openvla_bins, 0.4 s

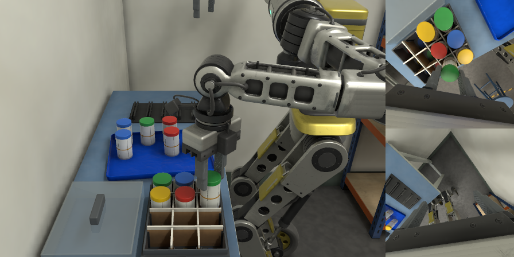R 42 -429 1323, -1 87 49, 47 -43 77, 110. L 35 96 702, -1 88 48, 69 -34 63, 39. Base. Camera 533, 1 -87 -48

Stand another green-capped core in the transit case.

128 128 128 128 128 128 255 127 145 137 128 128 128 80 128 128 128
